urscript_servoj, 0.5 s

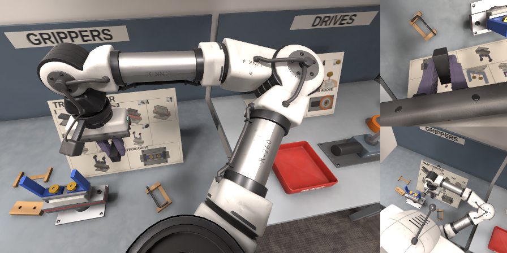R joints 41 111 -67 132 -60 92 -90, 510 165 260, 0 0 -100, -10 100 0, 19. Torso joints 683. Base. Camera 249 -5 623, 67 -5 -74, -7 -100 0
servoj([0.7226, 1.9311, -1.1719, 2.2984, -1.0440, 1.6107, -1.5788])
rq_move(211)
set_torso([0.683])
set_base([0.000, 0.000, 0.0000])

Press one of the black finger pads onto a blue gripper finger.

servoj([0.3865, 1.9056, -1.2366, 2.1745, -1.1112, 1.6389, -1.3773])
rq_move(254)
set_torso([0.684])
